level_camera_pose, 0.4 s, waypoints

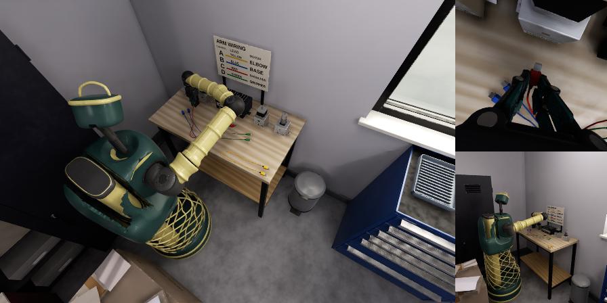R -335 1136 1212, 0 100 -1, 84 -1 -54, 17. Base. Camera 1201, -7 83 55, 100 8 0
R416784553500600499584499446017 B500500500

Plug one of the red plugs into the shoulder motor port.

R418785556500600500584500445000 B500500499
